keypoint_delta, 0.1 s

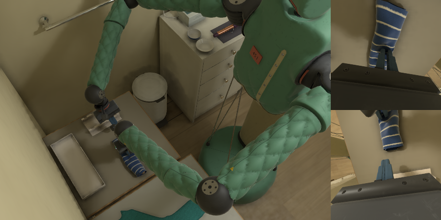R -229 1364 757, 36 90 -25, -82 18 -54, 0. L -160 1395 632, 1 100 0, 84 0 55, 7. Base. Camera 2224, 0 85 53, 100 0 0

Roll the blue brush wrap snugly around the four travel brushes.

R500500500504500502496501497 L496501498504499501497499497 B500500500
